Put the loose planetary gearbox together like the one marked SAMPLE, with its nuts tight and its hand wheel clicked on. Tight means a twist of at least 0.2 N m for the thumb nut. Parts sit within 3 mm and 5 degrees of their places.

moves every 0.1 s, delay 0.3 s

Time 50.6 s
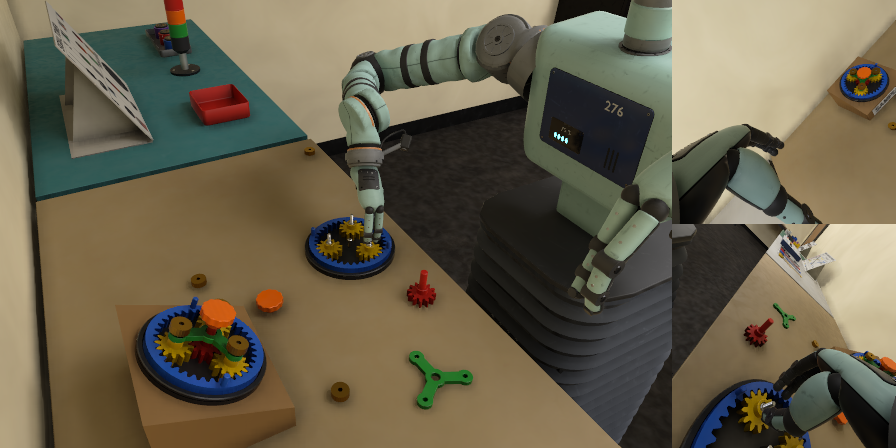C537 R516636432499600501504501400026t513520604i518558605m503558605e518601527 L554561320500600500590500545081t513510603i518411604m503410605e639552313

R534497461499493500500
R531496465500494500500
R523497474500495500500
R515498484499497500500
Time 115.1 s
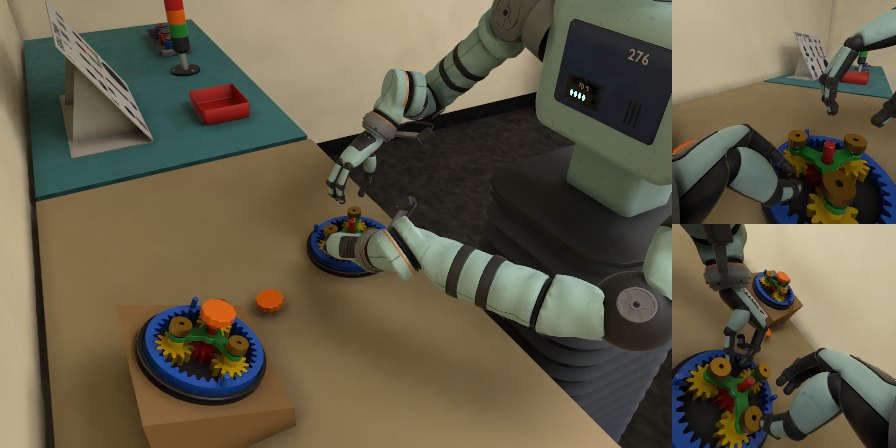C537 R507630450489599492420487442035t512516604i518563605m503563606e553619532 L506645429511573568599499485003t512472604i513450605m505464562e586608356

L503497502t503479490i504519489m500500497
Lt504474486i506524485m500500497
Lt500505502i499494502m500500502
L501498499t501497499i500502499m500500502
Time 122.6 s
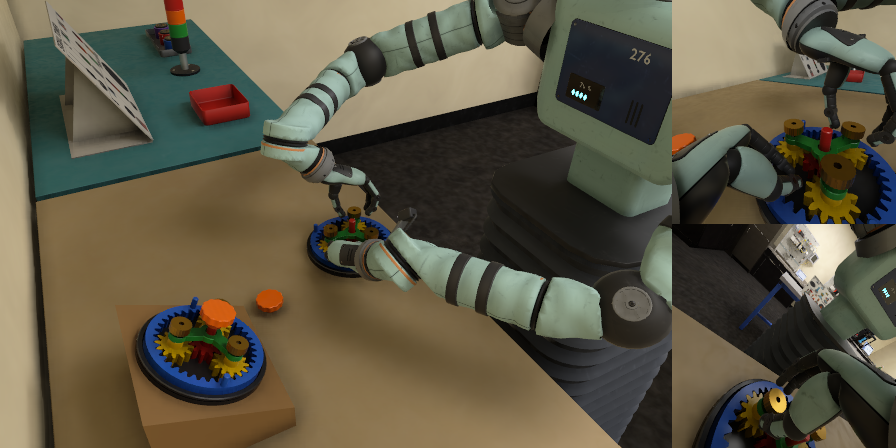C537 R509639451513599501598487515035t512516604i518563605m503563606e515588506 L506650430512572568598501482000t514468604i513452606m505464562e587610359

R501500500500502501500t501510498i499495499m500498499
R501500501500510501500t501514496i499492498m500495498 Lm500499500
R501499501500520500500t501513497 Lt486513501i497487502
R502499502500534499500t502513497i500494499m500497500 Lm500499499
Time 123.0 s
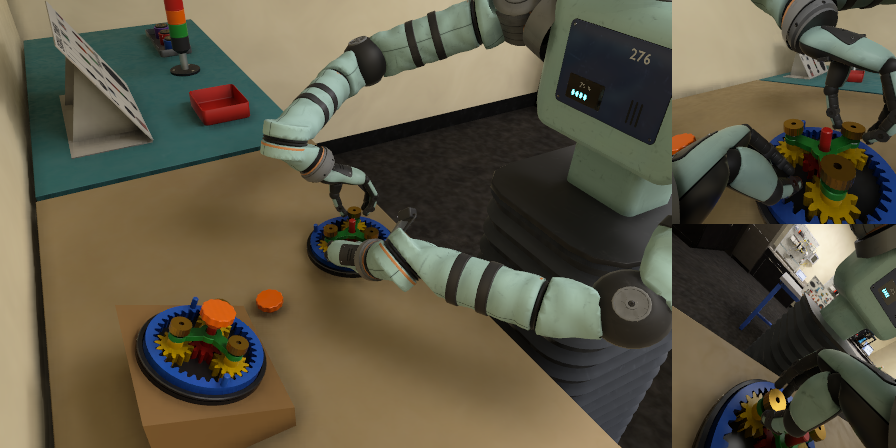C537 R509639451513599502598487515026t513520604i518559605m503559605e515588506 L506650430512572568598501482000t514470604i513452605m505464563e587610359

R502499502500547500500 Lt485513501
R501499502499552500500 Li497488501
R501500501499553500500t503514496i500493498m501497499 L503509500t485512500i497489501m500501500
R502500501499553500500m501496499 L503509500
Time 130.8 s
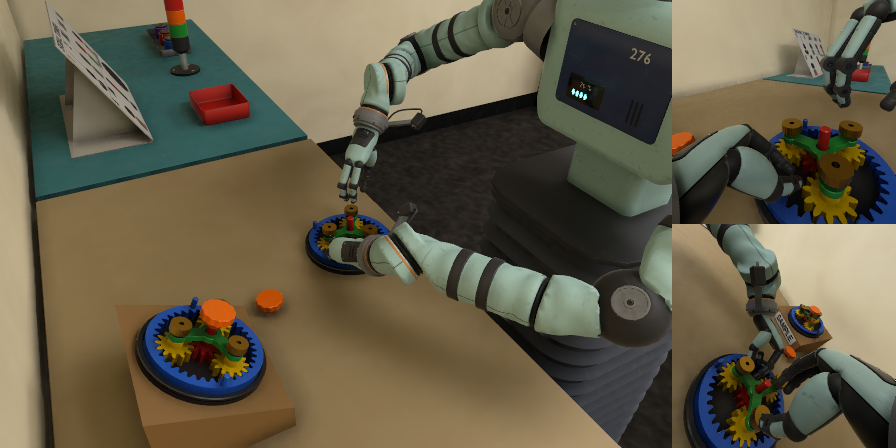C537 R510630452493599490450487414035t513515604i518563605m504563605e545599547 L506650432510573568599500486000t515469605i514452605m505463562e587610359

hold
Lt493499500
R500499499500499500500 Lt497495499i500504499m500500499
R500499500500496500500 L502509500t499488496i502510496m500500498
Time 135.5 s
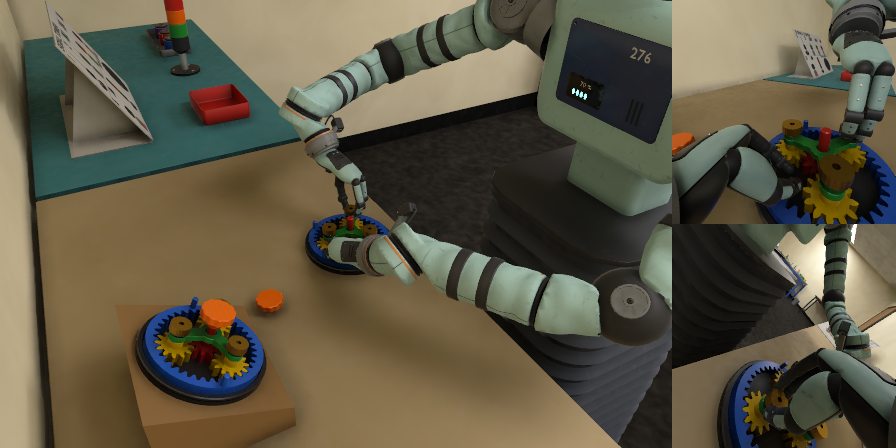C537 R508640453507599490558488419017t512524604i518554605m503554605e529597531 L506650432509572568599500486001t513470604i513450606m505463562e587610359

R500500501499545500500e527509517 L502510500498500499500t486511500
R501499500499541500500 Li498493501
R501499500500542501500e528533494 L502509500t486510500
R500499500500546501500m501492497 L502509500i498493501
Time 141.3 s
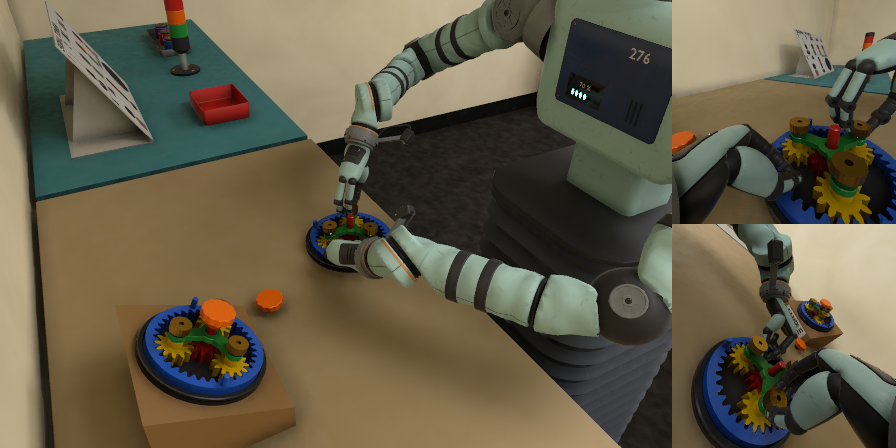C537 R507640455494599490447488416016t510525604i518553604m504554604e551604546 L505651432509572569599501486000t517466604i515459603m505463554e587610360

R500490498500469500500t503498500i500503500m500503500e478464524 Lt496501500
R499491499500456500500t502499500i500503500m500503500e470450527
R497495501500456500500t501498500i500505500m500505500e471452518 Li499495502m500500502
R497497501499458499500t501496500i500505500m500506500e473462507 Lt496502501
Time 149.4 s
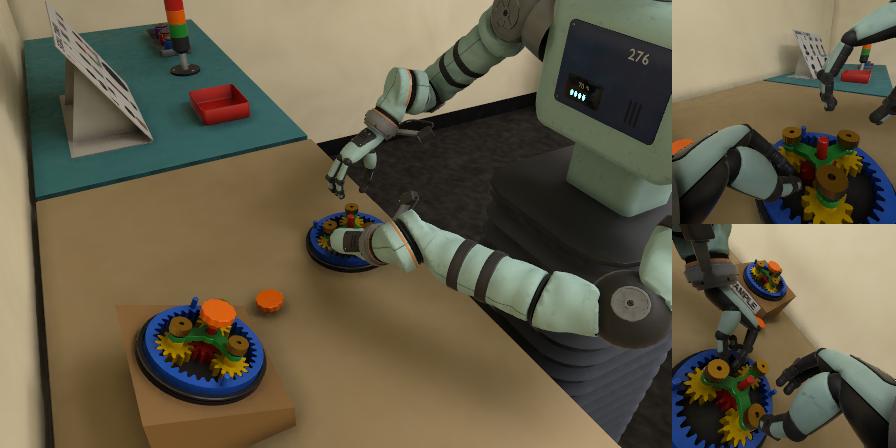C537 R507630454489599493415487449035t513515604i518563605m503563605e553616536 L507647434509573567599499487000t513469605i513452606m505464562e587610358

L502504500
L502504500
L502504499
L501498500
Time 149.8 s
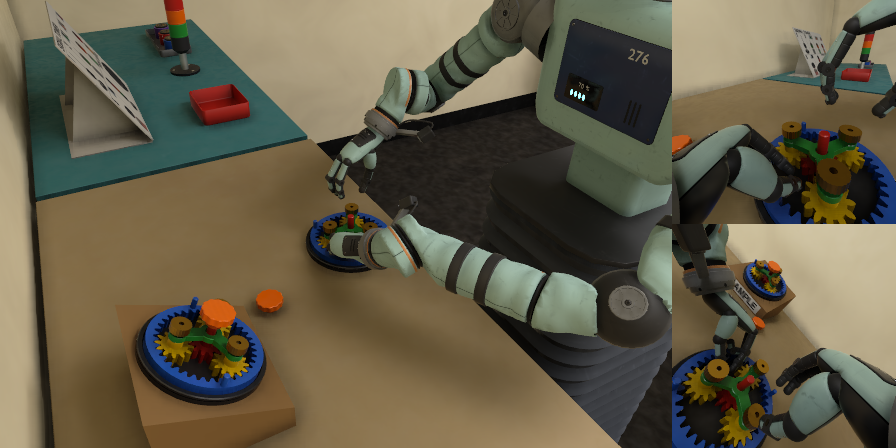C537 R507630454489599493415487449035t513515604i518563605m503563605e553616536 L507649434509573567599499487000t513469605i513452606m505464562e587610359

L501498500t498501500
hold
hold
Lt499500500
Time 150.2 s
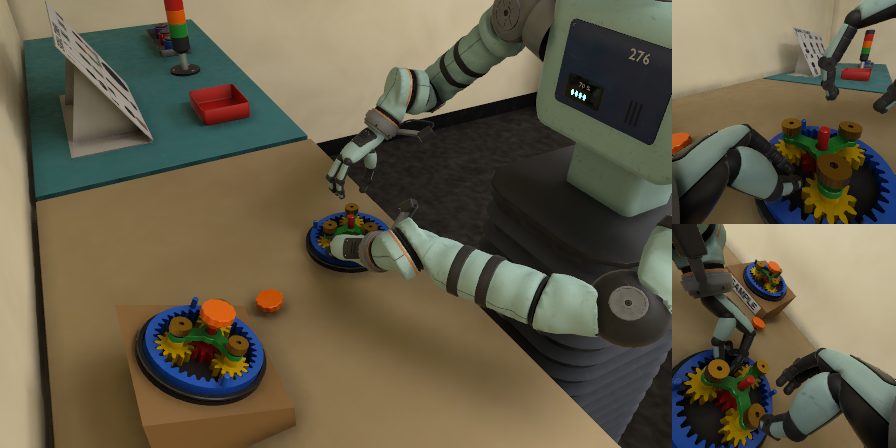C537 R507630454489599493415487449035t513515604i518563605m503563605e553616536 L507650434509573567599500487000t514469605i513452606m505464562e587610359

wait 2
L501502499
L501505499
L502506500
L502507500t497500500
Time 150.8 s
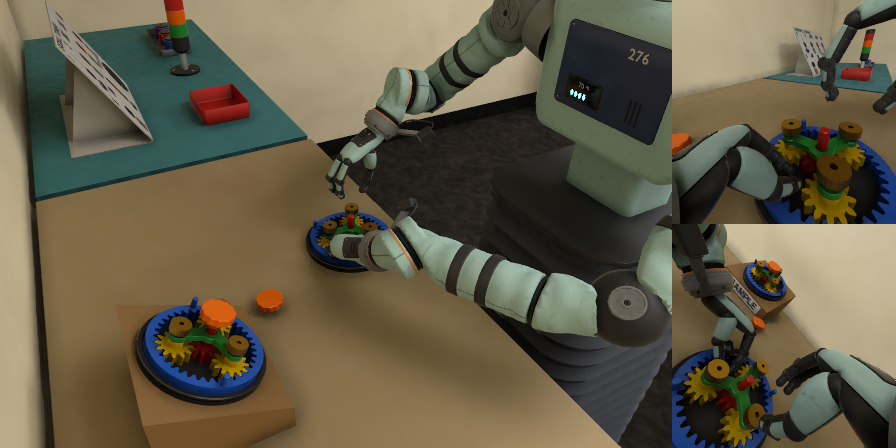C537 R507630454489599493415487449035t513515604i518563605m503563605e553616536 L507650434509573567599499487000t513469605i513452606m505464562e587611360

hold
L501508500
Lt496501500
Li499499500m500500501
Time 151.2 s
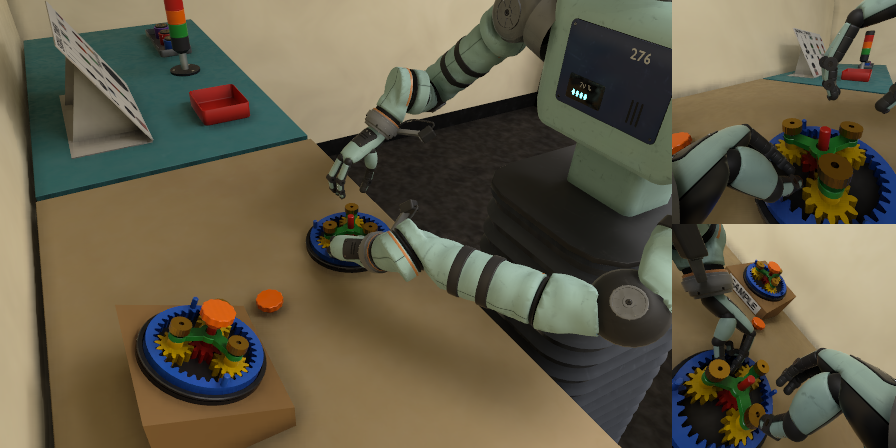C537 R508630454489599493415487449035t513515604i518563605m503563605e553616536 L507650434509573568599500487000t515469605i514452606m505464562e587611360

Lt495500500
Lm500499501
R500499500500499500500 Lt494500500i498499500
R500499500500495500500 L502509500t493501499m500499500
R499499500500487500500 Li498499500
R499500500500473500500
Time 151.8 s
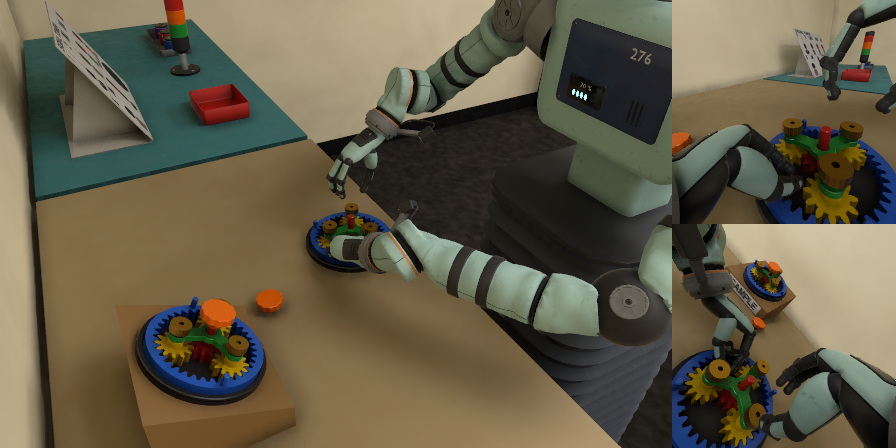C537 R508630454489599493415487449035t513515604i518563605m503563605e553616536 L507650434509573568599500487000t515469605i514452605m505463563e587611360

R500500500500460499500e487464527 L502509500t493501500
R500499500500451499500 L502509500t496499499i500501499
R498498500500447500500e476464509 Lt498493498i501507498m500501498
R496498501499447500500 Lt499487495i502513495m500500497
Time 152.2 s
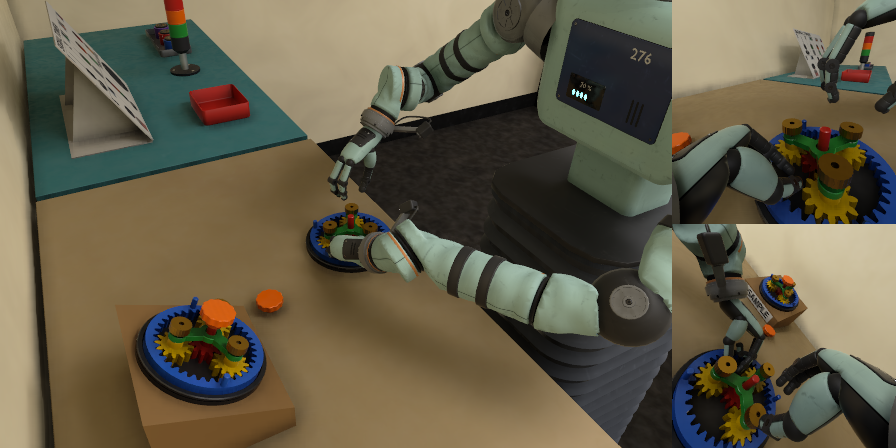C537 R508630454492599491435488425036t513515604i518563605m503563605e550606544 L507650434509573568599501487000t514470604i513452605m505463563e587611360

R497498500498446499500e471491480 Lt501480492i504520491
R499498499499445499500 Lt500483492m501500497
R500497498500445499500 Lt500486494i503513493
R500496498500445499500 Lt499488495i502511495m501500497
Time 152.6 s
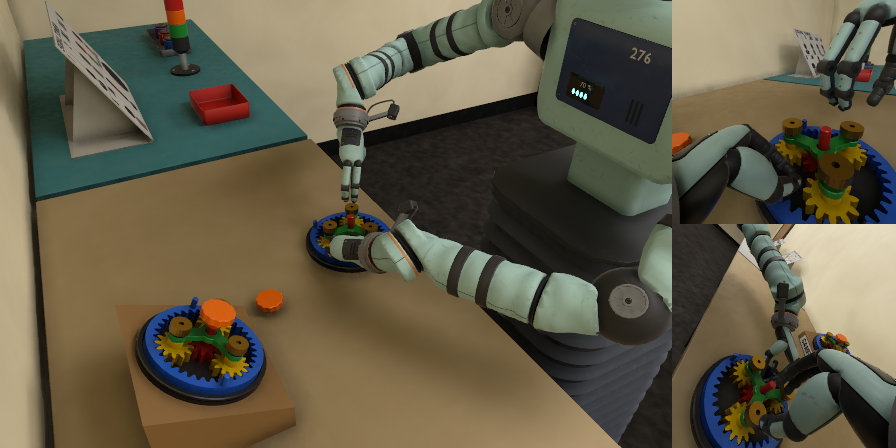C537 R507631454500599488507488401036t513515604i518563605m503563605e538596543 L506651434508573568599501487000t515465603i514457603m505463561e587611360

R500497499500446499500 L503508500t499491496i502509496
R500498499500448500500 Lt499493497i501506497
R501502499500453500500 Lt498496499i500503499m501500497
R501511499501463500500 Lt498497499i500503499
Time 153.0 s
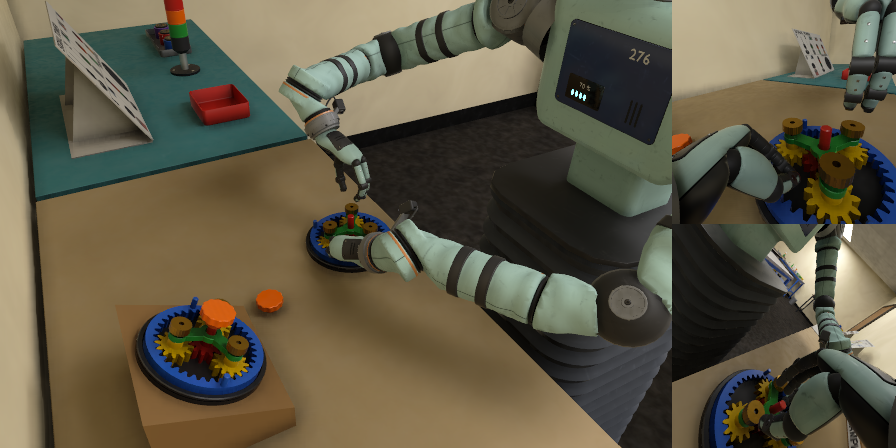C537 R508630454509599491571487431036t513515604i518563605m503563605e527593530 L506651434508574567599501487000t515465603i514458603m505462559e587611360

R501517499501474501500 Lt498496499
R501514500501485501500 Lt498498499i500502499m500500498
R501509500501494500500 Lt498499500i500501500m500500498
R500510500
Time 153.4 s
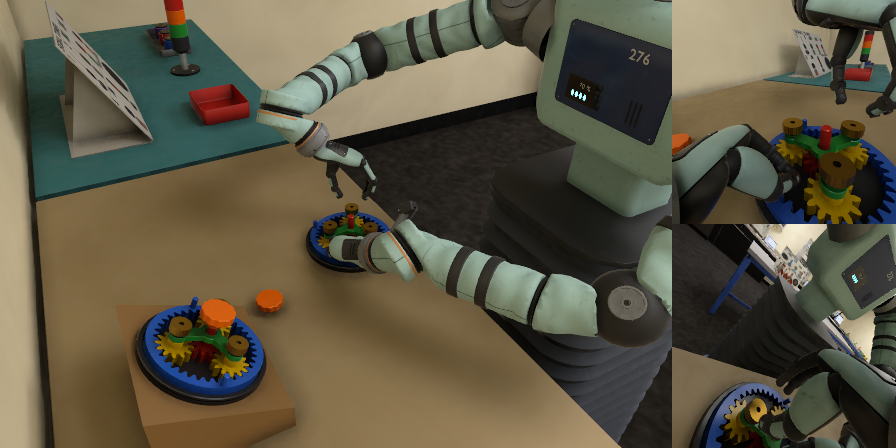C537 R508634454514599499599486497036t513515604i518563605m503563605e516589512 L506651434508573567599501487000t516464602i514458603m505462557e587611360

R500510500e501503497 Lt498497499i501503499m500500498
R500505500e500500499 L503508501i500502499
Re500499499 L503509501t497499500i499500500m500501498
Lt497500500m501501499
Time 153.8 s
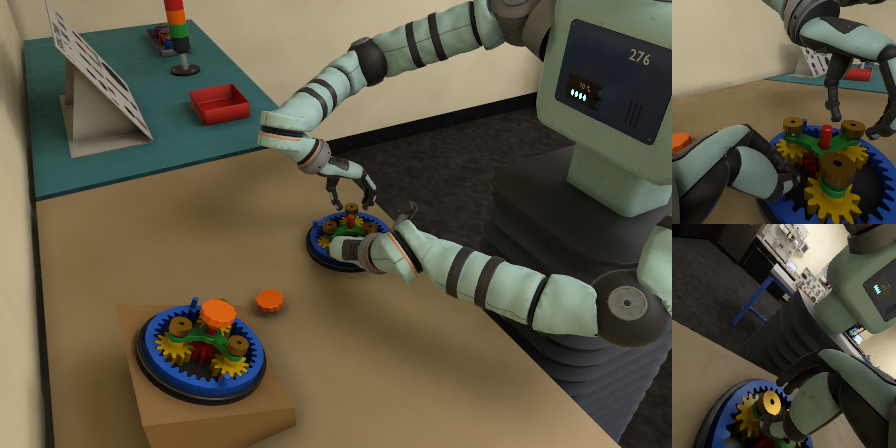C537 R508639454514599501599486506036t513515604i518563605m503563605e517591509 L506651434508573568599501487000t516465603i515458604m505462555e587611360

Lt497498500m500501500
R500500500 Lt497498500
Lt497499500
R499500500 Lt497500500i500498501m500500501
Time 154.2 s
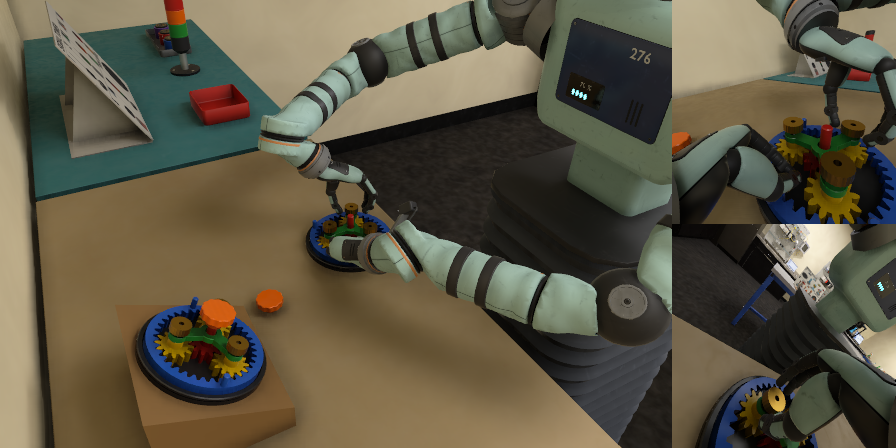C537 R508640454514599501599486506036t513515604i518563605m503563605e517590509 L506651434509573568599501487000t517465603i514458603m505462554e587611360

R498500500 Lt496501500i499497501m500500502
R499499500 Lt496501500i499496501m500501503
Lt496501500m500501503
Lt496500500i499498501m500500503
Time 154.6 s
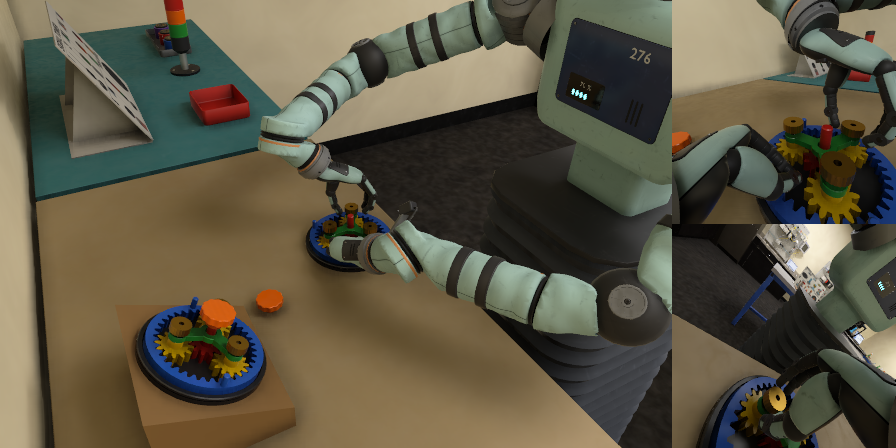C537 R508640454514599501599486506036t513515604i518563605m503563605e517590509 L506651434509573568599500487000t517466603i514458603m505463554e587611360

Lt496496499i500502500m501499501
R500498501 Lt497491497i501506498m501499499
R500497502499499500500 Li501506498
R501498502 Lt497493497i501504498m500500498
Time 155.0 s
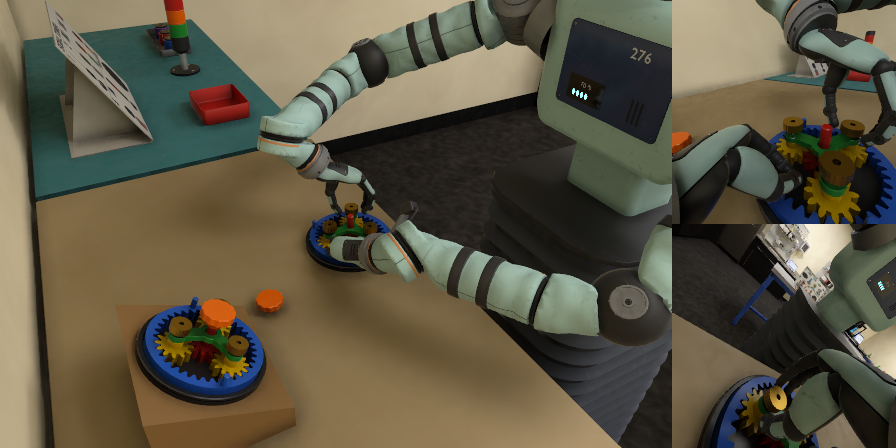C537 R508640454514599501599486506036t513515604i518563605m503563605e517590509 L506651434508573568599501487000t517466603i514458603m505464557e587611360

R501499501500500501500t500501500i500499500m500499500 Lt497496499i500501500m500500498
Rt500507500i500493500m500493500 Lt496498499i499499500m500499498
R501497500500500500500t500509500i500491500m500492500 Li499499501m501500499
R500498500t500505500i500497500m500499500 Lt496499500i499498501m501500500
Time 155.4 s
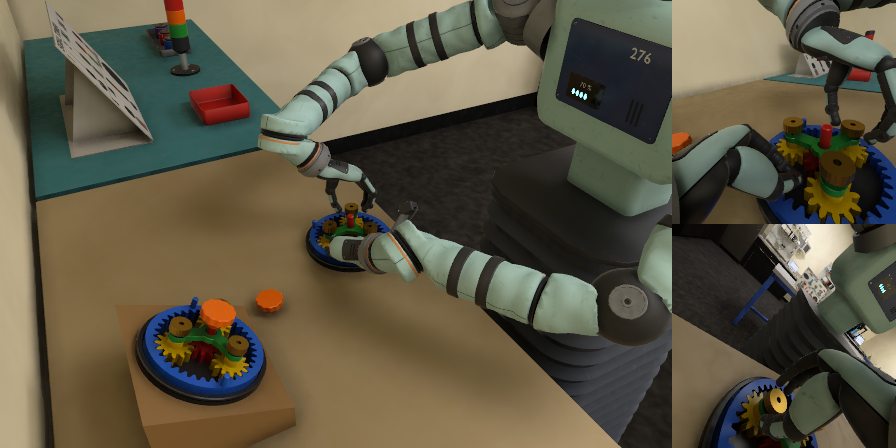C537 R508640455513599500599487506035t513515604i518563605m503563605e517590510 L506651434508573568599501487000t517466603i515458603m505463555e587611360

Rt500498500i500498500m500498500 Lt497497499i500500501
R500500500500507500500t500501500i500499500 Lt497496499
R500500500500517500500t501506499i500495499m500496499 Lt497498499i500499500
R500500501500530500500t501512498i499492498m500496499 Lt496500500i499497501
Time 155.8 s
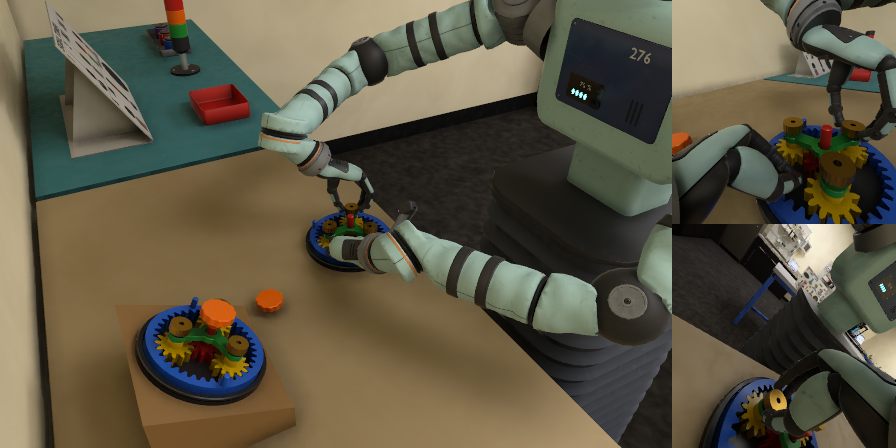C537 R508640455513599500599487506024t513520604i518557605m503558605e517590510 L506651434508573568599501487000t517467604i515459603m505463555e587611360

R500500502500543500500 Li499496501m500500502
R501500502499550500500t501509498 Li499497501
R501500501499551500500t502510497i500493498 Lm500500502
R500499501499551499500t503511497i500492498m501497499 Lt496498500i499499501m500500502
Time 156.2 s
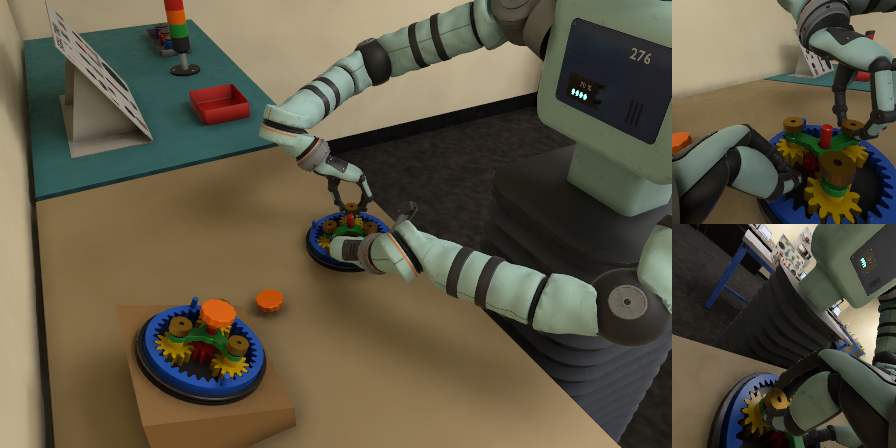C537 R508640455512599496595487472020t512522604i518555605m503555605e520592516 L506651434508573568599501487000t517466603i515458603m505463555e587611360

R501499501499552500500 Lt497496499i500501500m500500501
R501500500499551500500t502511497i499491497m500495498e536505536 Lm500500499
R501500501499551500500i499490497m500494498 Lt497498499i500499500
R501499500499548500500e529506521 Lt496500500i499498501
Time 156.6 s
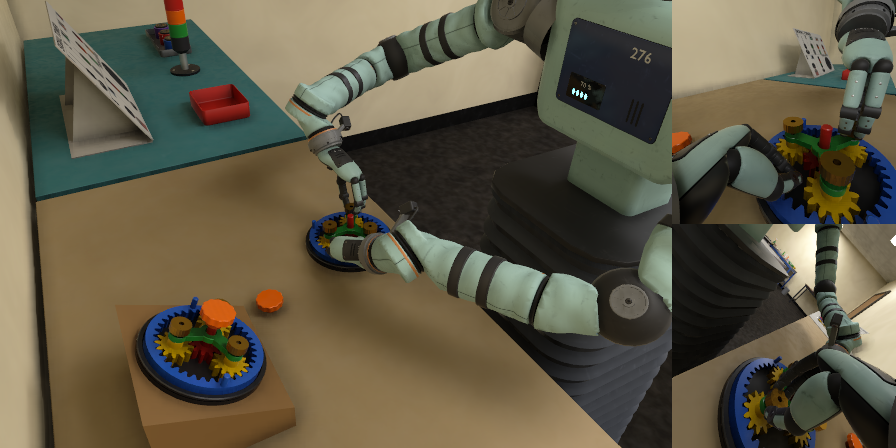C537 R508640455504599489539488409017t513525604i518554605m504555605e536597539 L506651434508573568599501487000t517466604i515458603m505463556e587611360

R502499499499542500500 Lt496501500i499497501m500500501
R502499499499542500500e529530498 Lt496500500i499498501
R502499499500544501500t501510497i499490497m501495498 Li499497501
R501498500500540501500t501503500i500498500m500499500 Lm500500502
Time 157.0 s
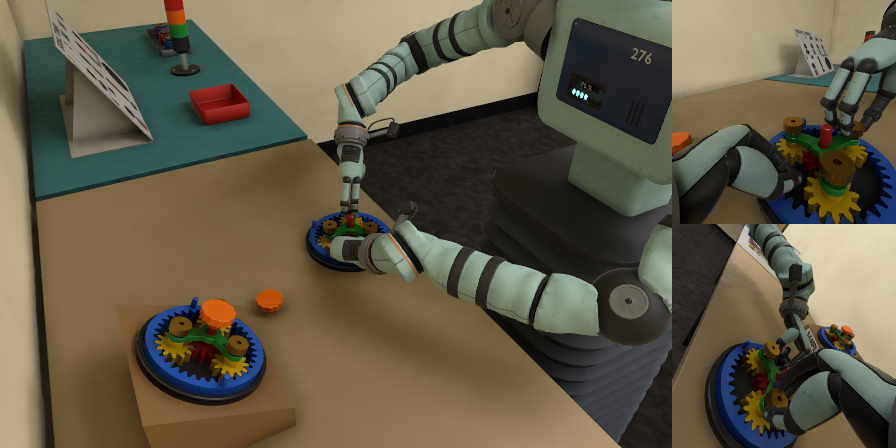C537 R508640455496599488470487406018t513524604i518555605m503555605e548600548 L506651434508573568599501487000t517466604i515458603m505463556e587611360

R500498500499530501500t500497501i500504501m500501500 Li499498501m500500501
R500495500500500501500t500496501i500504500m500502500 L502508500t496499500
R500491500501466500500t500496500i500504500m500503500e474461524 Lt496498499i499500500
R499491501501451500500t500496500i500503500m500503500e464446525 L502509500t496499500i499499501m500500499
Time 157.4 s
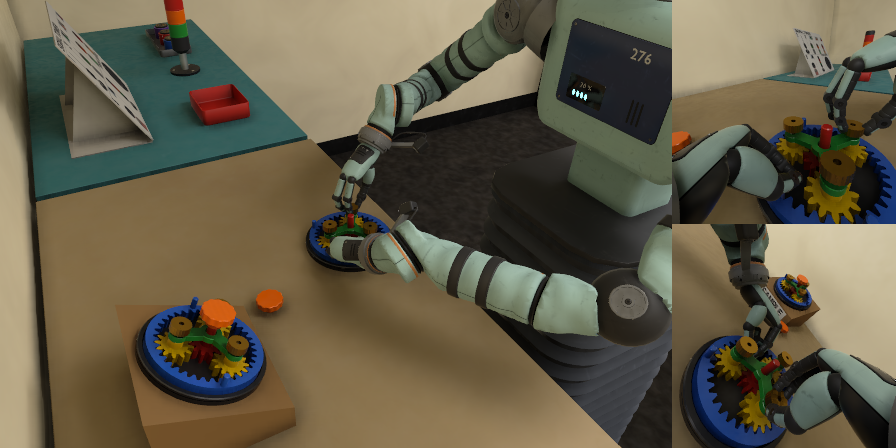C537 R508640455490599491427487433015t513527603i518553605m503554605e557613543 L507651434509573568599501487000t517466604i515457603m505463557e587611360

R498495502500451500500t500495500i500504500m500504500e467453513 Lt496500500i499498501
R497498501500450499500t500494500i500506500m500506500e468469496 L502509500
R497497499500445499500 Lt496501500i499496501m500500501
R497501498499442499500t500497500e465500467
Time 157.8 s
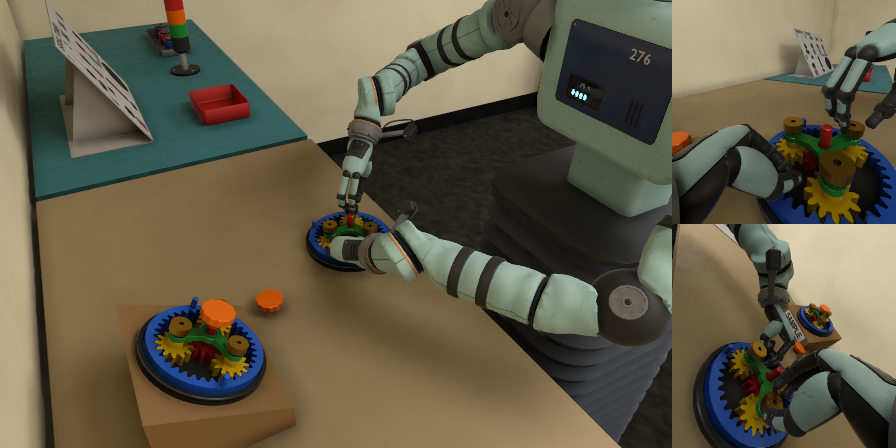C537 R508637456495599488474487404025t513521604i518559606m503559605e547598549 L506651434508573568599501487000t517466604i514458603m505463557e587611360

R497507498499441499500t500501501i499498500m500499500 Lt496502501m500500502
R498506498500441499500t500505501i499492500m500492500 Lt496500500i499498501
R499502498500441499500t500505500i500489500m500489500 Lt496496499i500502500m500499500
R499499498500441500500t500505500i500494500m500495500 Lt496495498m500500498
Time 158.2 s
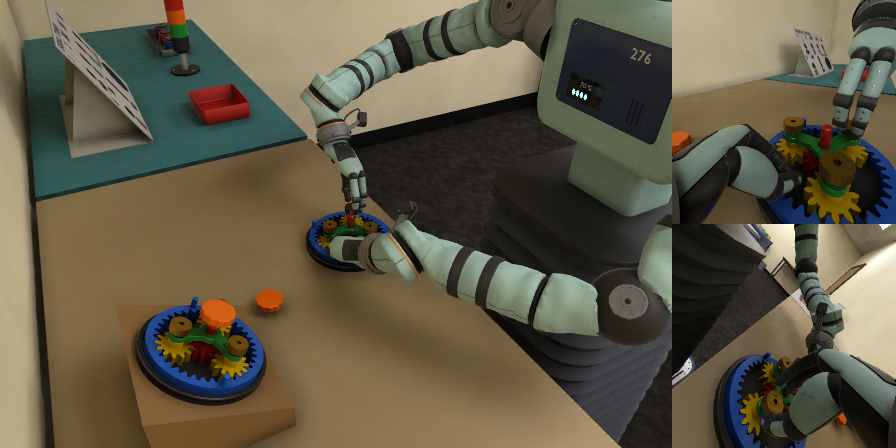C537 R508639455506599489555487417034t513517604i518563606m503563605e532596536 L507651434508573568599501487000t517466604i514458603m505464557e587611360

R499498497501441500500t500505500i500496500m500496500 Lt496496499i500501500
R499498498501465500500t500503499i500497499m500499499 Lt496499500i499498501m500500498
R499498499501499500500t500508498i500493498m500497499 Lt496500500i499497501
R501499501501525500500t500512496i500489496m501495498 Lt496501500i499496502m501500500
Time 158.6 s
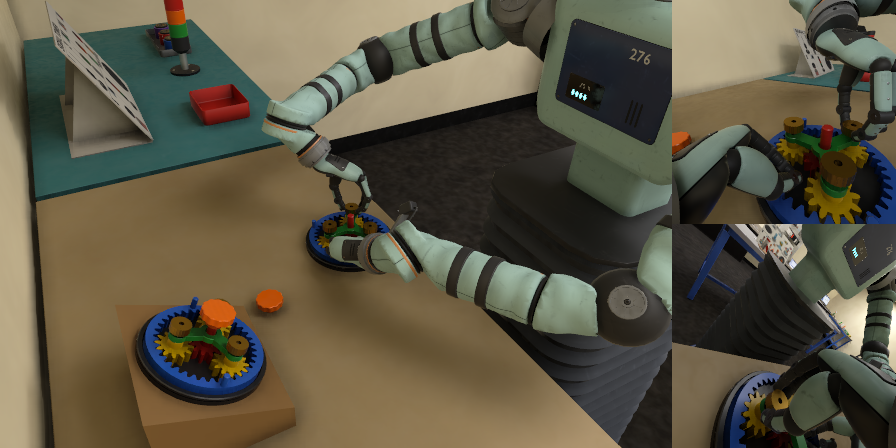C537 R508640455513599497599487491022t513521605i518555606m503555606e518591514 L506651434509573568599501487000t517466604i515459603m505463557e587611360

R501499502500542500500t500512496 Li499495502m500500501
R500499502500550500500t502512497m500495499 Lt495502500m500500503
R500499501500552500500t503513497i499492498e531512544
R501499500499552500500t502510497 Lm500500503
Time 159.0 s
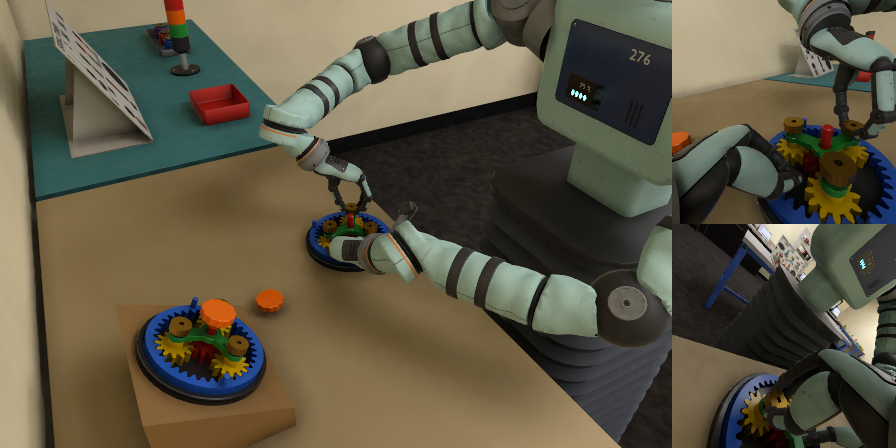C537 R508640455512599496595487472017t512524604i518552605m503553605e519591517 L506651434508573568599501487000t517466604i515459603m505463556e587611360

R501500500499552500500t501510497i499492498 Li499495502
R501500500499551500500i499491497 Lm500500502
R502500500499550500500i499490497m501495498e531500530 Lt496500500i499497501
R502499500499547500500e528505521
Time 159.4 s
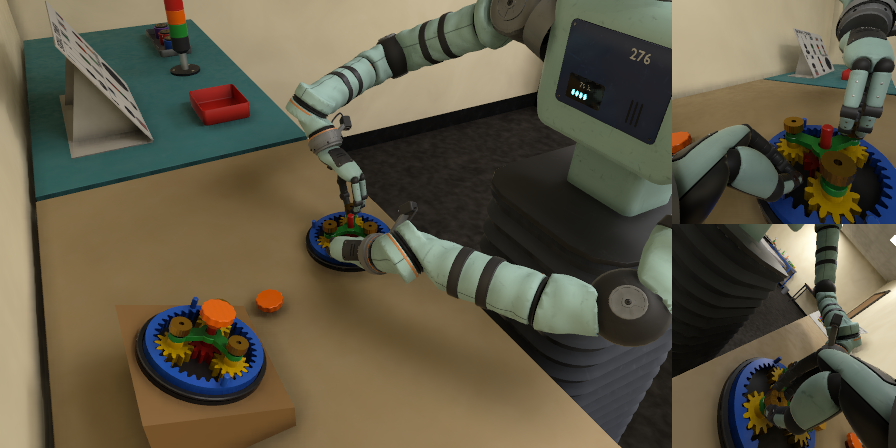C537 R508640455504599488539488409013t513526603i518551605m503552605e535596540 L506651434508573568599501487000t517467603i515458604m505464559e587611360

R502499500499543500500 Lm500499500
R502500500499542500500e529530500 Lt496499500i499498501
R502500499499544501500t502509498i499492497 Lt496497499i499500500m500499498
R500499500500540501500t501504499i499496499m500497499
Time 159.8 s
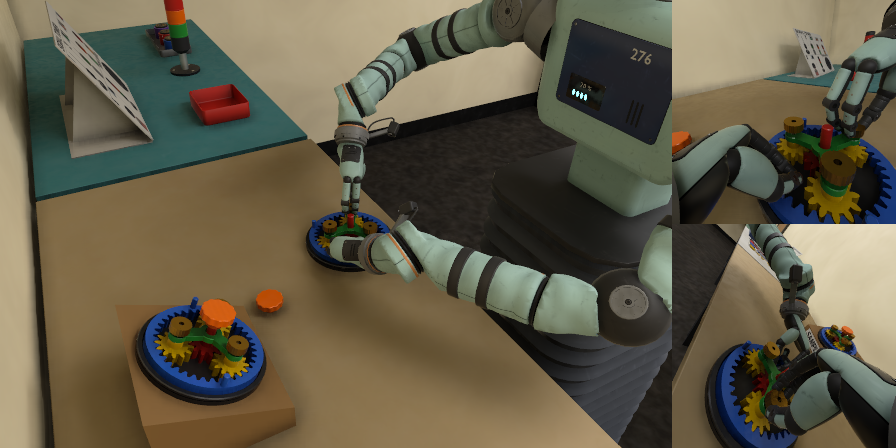C537 R508640455496599488469487406013t511527603i519551605m503553606e547598549 L507651434508573568599501487000t517467603i515458603m505464559e587611360

R499498500500530501500t500499500i500501500m500501500 Lt497498500i500499501m501500498
R499495500500500500500t500497500i500504500m500503500 L502508501i500499501
R500490500500466500500t500496500i500504500m500504500e475458524 Lm500500498
R499491501500451500500t500497500i500504500m500504500e465442525 Lt496501500i499497501m500500499
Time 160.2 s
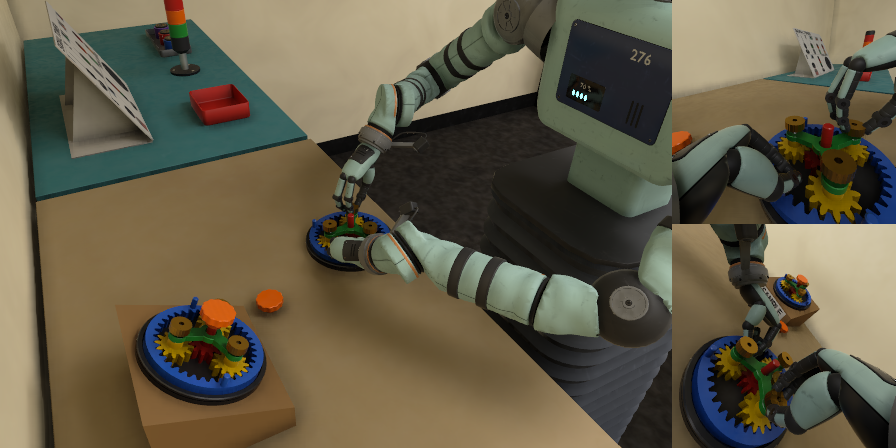C537 R508640456489599492424486437014t512526603i519552606m503553606e558615542 L507651434508573568599501487000t517465603i514458603m505463558e587611360

R497495502500451500500t500496500i500505500m500505500e466451511 L502509502i499496501
R496498502500450499500t500493501i499507500m500506500e469470495 Lt496502500m500501501
R496498500500445499500t501495501e469489480 Li499495502m500501502
R497501499499442499500t501496501e467502467 L502509501m500500503
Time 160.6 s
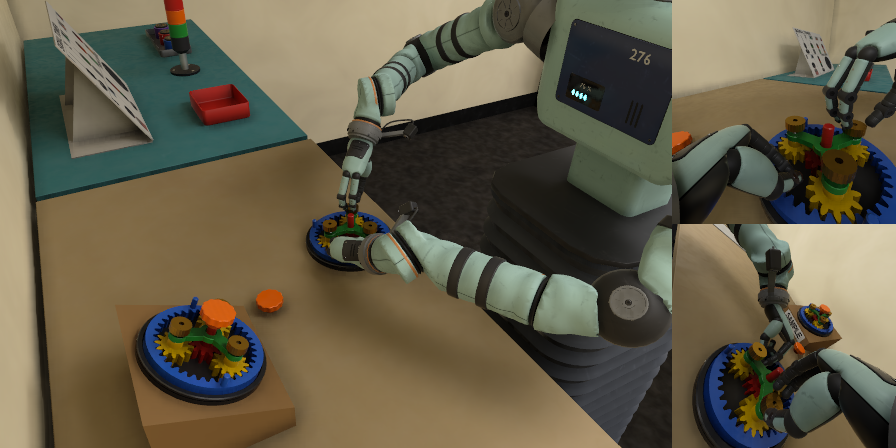C537 R508637456495599488474488404024t512522604i519558606m503559606e546596549 L507651434509573568599500487000t517466603i515459603m505463556e587611360

R498507498499441499500t501502500i500497499m500497499 L502509501500501499500t496500500i499497501
R498506497499441499500t500506500i500493500m500494500 Lt496499500m500499501
R498501497500441499500t500506500i500494500m500494500
R499499497500440500500t500505500i500495500m500495500 Lt496498500i500498501m500500499
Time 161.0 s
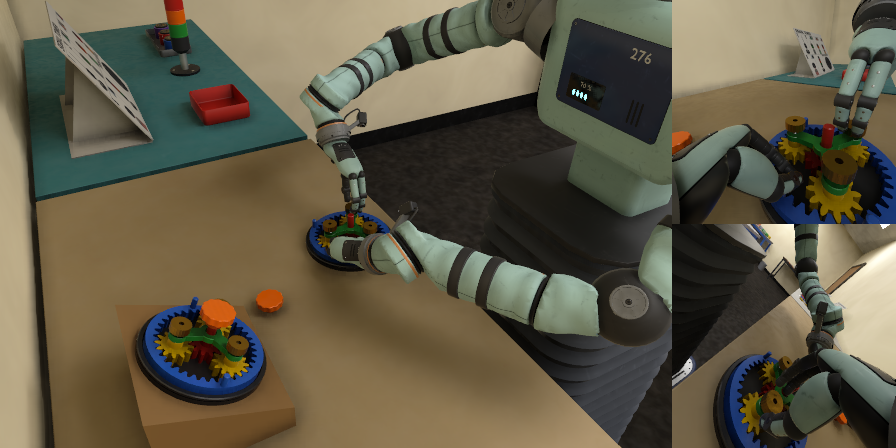C537 R508639456506599489555488417033t513517605i518562606m503562606e532594537 L507651434509573568599501487000t517467603i515459603m505464558e587611360

R499498497500441500500t500500499 Lt496496499i499500500m500500498
R499498498501466500500t500505499i500496499m500499499
R499498499501499500500t500510498i499494498m500498499 L503508501t496498500i500498501m501500498
R501498501500525500500t501513497i499491497m500497498 L503508501t496499500
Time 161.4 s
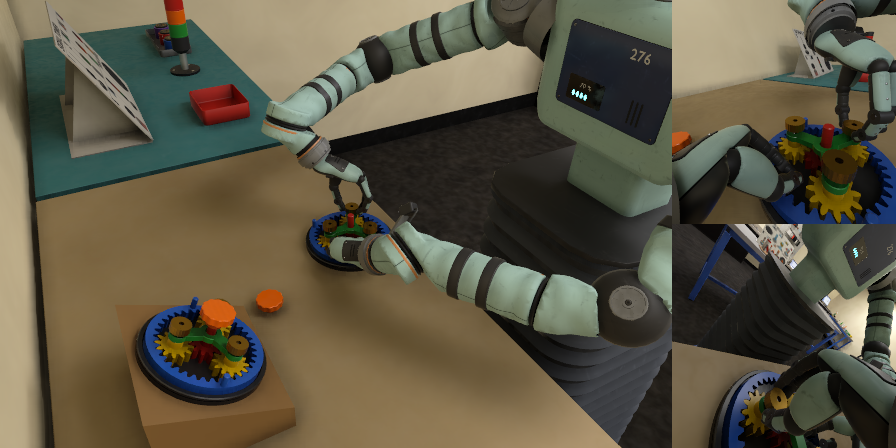C537 R508640455513599496597487481023t513521605i518556606m503556606e521592520 L507651434509573568599501486000t517467604i515458603m505463558e587611360

R501498502500543500500t501511497m500498499 Lt495500500i499496501m501500500
R501499502500550500500t502512497i500490498m500497500 Lt495501500i499495502m500500501
R502499502499551500500t503513497 Lm500500502
R502498501499552500500i499490497e534508544 Lm500500503
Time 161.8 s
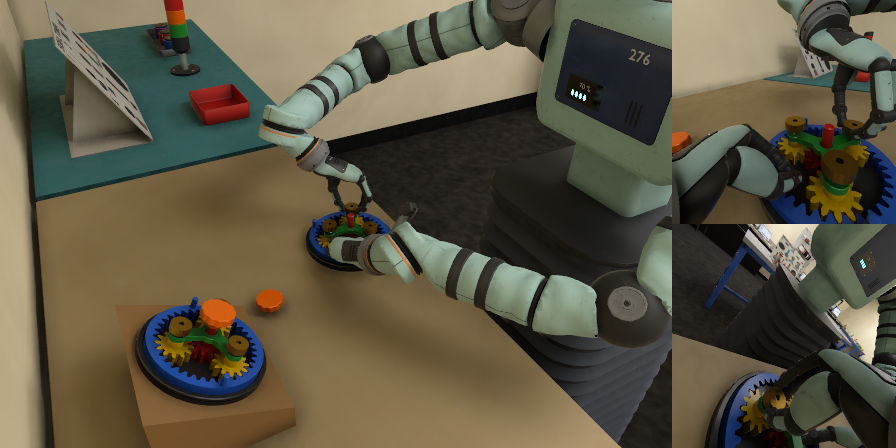C537 R508640455512599495592487463019t511523604i518556605m503554604e521592521 L506651434509573568599501486000t518466604i515459603m505463556e587611360

R502499501499552500500t505513497m501498499
R502499501499551500500
R502499501499550500500 Lt496501500i499495502
R502499500499547500500e526502521 Lm500500502
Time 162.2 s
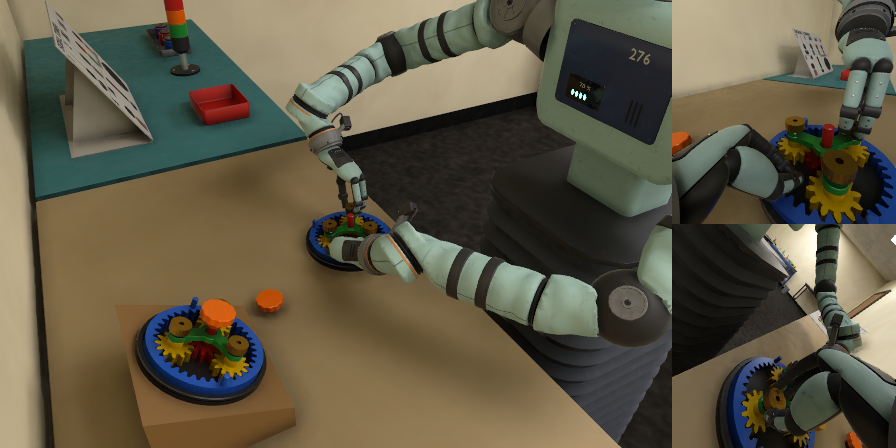C537 R508640455504599488539488409019t510523604i518555605m503553605e535595540 L506651434509573568599501486000t517467604i515458603m505464558e587611360

R503499499498543500500t504512497i500489497m500496499
R503499498499542500500e528532500
R503499497499544500500t503509497i500492498
R501498498499539501500t502504499i499497499m500499499 Lt496500500i499496501
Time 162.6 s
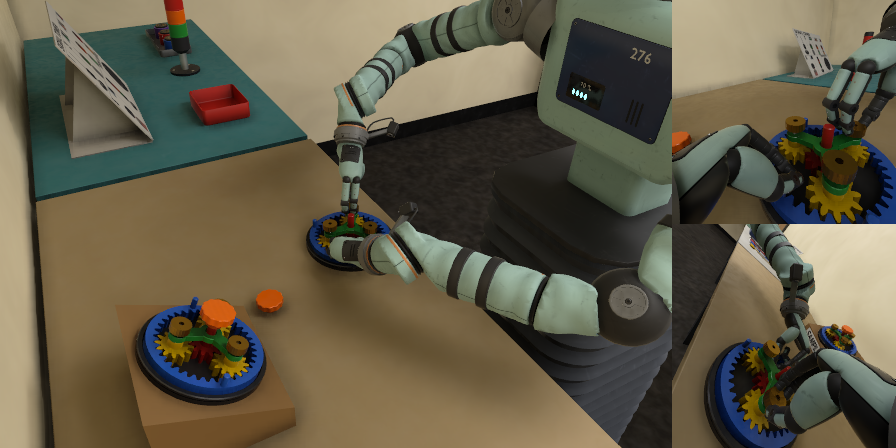C537 R508640456496599488477488403015t512526604i517554605m504553604e544594548 L507651434509573568599501486000t517467604i515458603m505464559e587611360

R501497498499530501500t501500500i499501500m500501500 Li499497501
R501498498500518501500t501500500i499502500m500502500 Lt496499500m500499500
R501498499500507500500t501500500i500502500m500502500 Lt496496499i499500500m500499499
Rt501500500i500502500m500502500 Lt496495499i500502500m500500497
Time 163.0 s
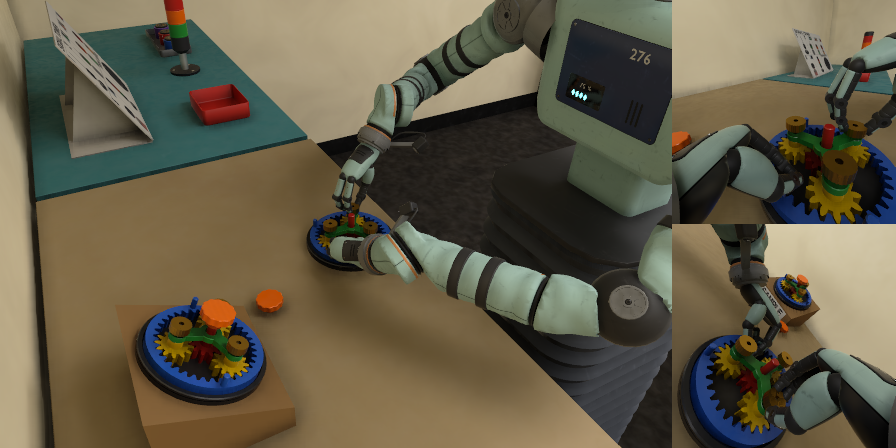C537 R508640456489599491424486437017t511524604i518554605m503553605e557613543 L507651434509573568599501486000t517467604i515457603m505464560e587611360

R500499499t501498499i500503499m501504499 Lt496496499i500501500
Rt501493500i500507500m500508500 Lt496497499i500499500m500500497
Ri500506500m500506500 Lt496500500i499498501
Li499497501m500500499
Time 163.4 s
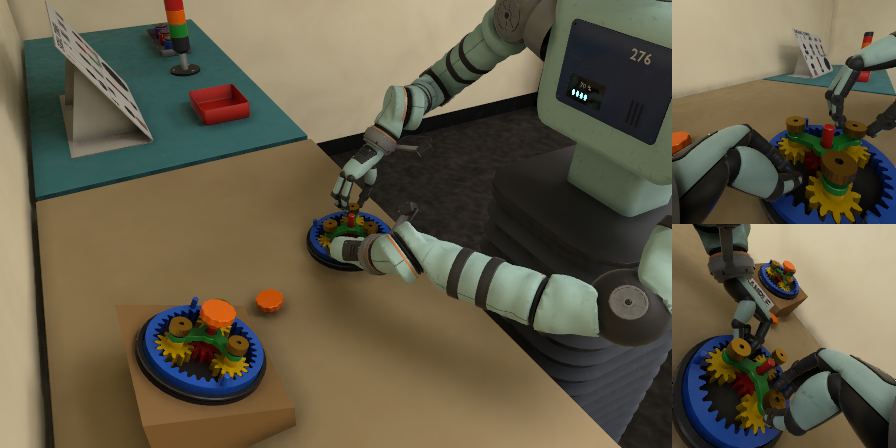C537 R508639456489599492420486442022t512522604i518557605m504557605e558615541 L507651434509573568599501486000t517466604i515458604m505463558e587611360

R500499500501495500500 Lt496501500i499496501m501500501
R500496499501477500500 Lt496502500
R500493500501460500500e471451526 Li499495502m500500502
R498494501501456499500e469448520 Lt496500500i499498501m500500502
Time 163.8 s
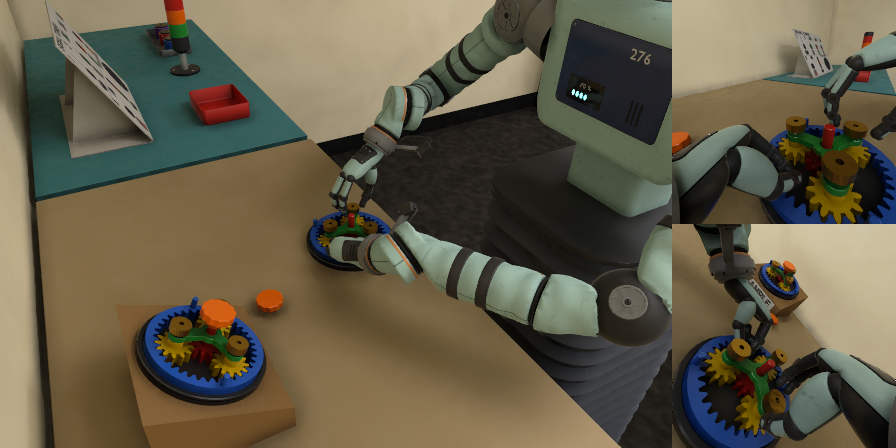C537 R508639456489599492421486441034t512516604i518563605m504562605e558615541 L506651434509573568599501486000t517466603i515458603m505463556e587611360

R497497501500459499500e471456509 Lt496495499i500502500m500500501
R497498501499461499500e475470499 L502509500t497490497i501506498m500500499
R497498500500460499500 Li501507497m500500497
R497498499500455499500e476499479 Lt496493497i500504498
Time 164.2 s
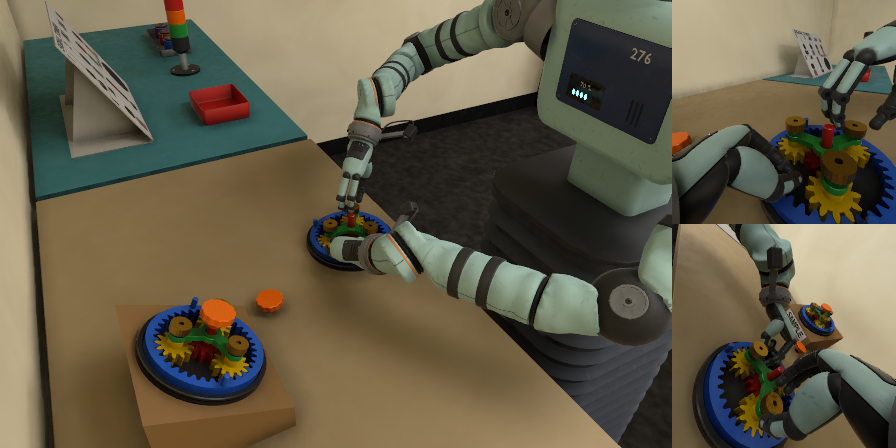C537 R508638455495599489471488405035t512516604i518563605m504563605e545594549 L507651434509573568599501486000t517467604i515458603m505464558e587611360

R498500499499450499500 Lt496496499i500501500
R499505498499448498500 Lt496498499i500499501m501499498
R499508498500448499500t500504500i500497500m500498500 Lt496499499i500498501m501499499
R500505498501447499500t500509500i500492500m500492500 Lt496499500i499497501m500500501
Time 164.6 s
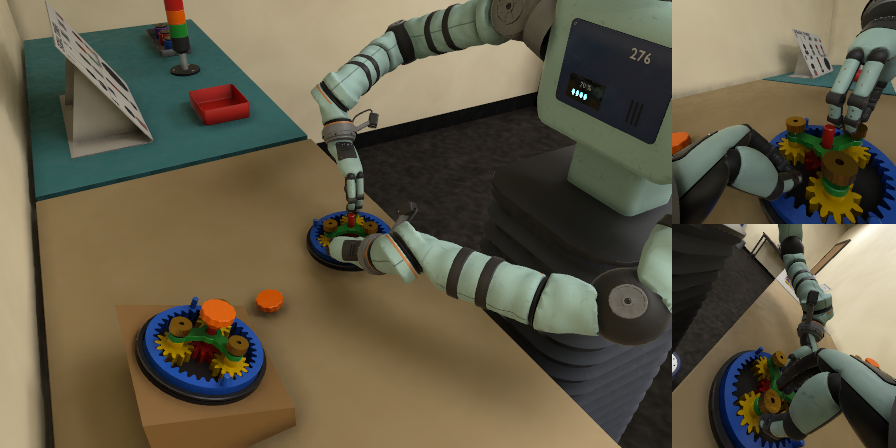C537 R508638455504599488537488408035t512516604i518563605m504563605e534592541 L506651434509573568599501486000t517466604i515459603m505463556e587611360

R500500498501447500500t500502500i500499500m500500501 Lt496500500i499496501
R500498498501448500500t501506499i500497500m500499500 Lt496498499i499498501m500501502
R499498499501455500500t500499500i500496500m500497500 Lt496497499i500500501m500500501
R499498499501482500500m500495500 Lt496494498i500502500m501499499
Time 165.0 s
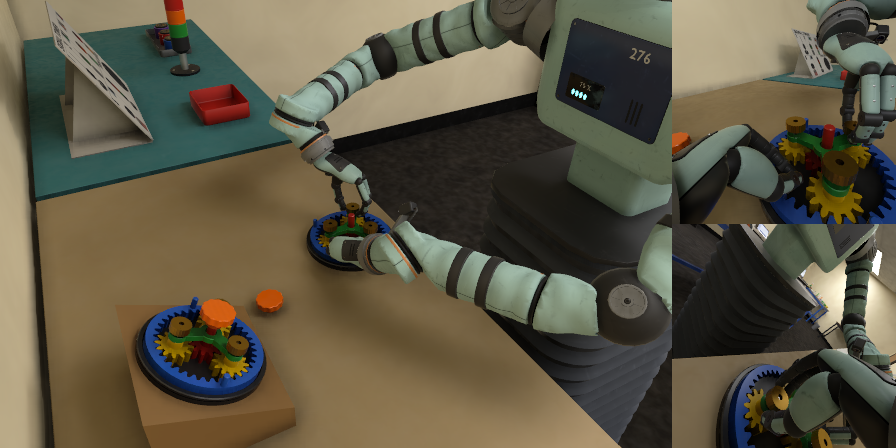C537 R508641455512599493587487453025t512521605i518558605m504558605e524593527 L506651434509573568599501486000t517467604i515459603m505463555e587611360

R500499499501512500500i500501500m500495500 Lt496492498i500503499
R500499501500534500500t500501500i500498500m500501500 Lt497494498i500502499m501500498
R500499503500547500500t500507499i500495499m500500499 Lt496496499i499500500m500500498
R500499502500552500500t501512497i500491498m500498499 Lt496498499i499498501m500500499
